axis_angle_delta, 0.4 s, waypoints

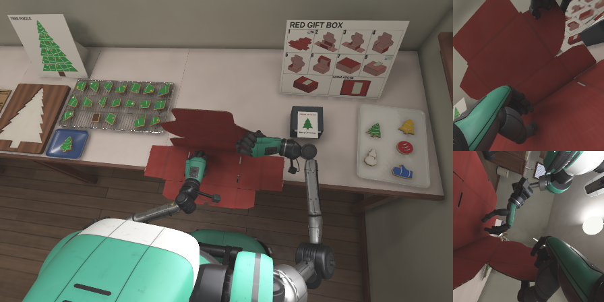R 517 -129 973, 65 71 -27, -64 70 32, 29, tips 16 17 107, 16 77 108, 6 44 74, -10 40 67, -21 39 60. L 460 32 826, 53 -1 -85, -85 1 -53, 20, tips 15 -27 123, 21 -61 125, 4 -64 125, -12 -67 122, -28 -59 109. Base. Camera 149 -210 1764, 36 16 -92, 13 -98 -12

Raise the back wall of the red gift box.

right position: 0.1 0.0 0.0; rotation: -0.17 0.73 -0.66 0.1; gripper: 2.9; thumb: 0.0 0.0 0.0; index: -0.1 0.0 0.0; middle: 0.0 0.0 0.0; ring: 0.0 0.1 0.0; little: 0.1 -0.1 0.0
left position: -0.1 0.0 -0.5; rotation: 0.00 -1.00 0.00 14.7; gripper: 1.2; thumb: 0.0 -0.3 0.1; index: 0.0 0.4 0.0; middle: 0.0 0.6 0.0; ring: 0.0 1.0 0.0; little: 0.0 0.0 0.0
base: 0.0 0.0 0.0
